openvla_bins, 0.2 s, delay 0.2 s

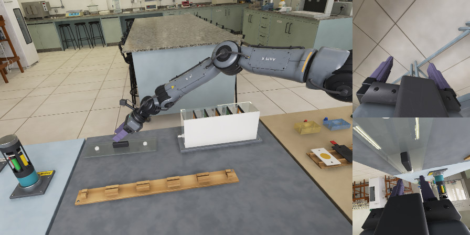R -259 77 965, -74 61 28, 7 50 -87, 44. L 257 519 278, 6 86 50, -70 -32 64, 94. Base. Camera 1415, -7 -86 -50

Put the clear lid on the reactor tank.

131 139 136 130 126 128 77 128 128 128 128 128 128 255 128 128 128
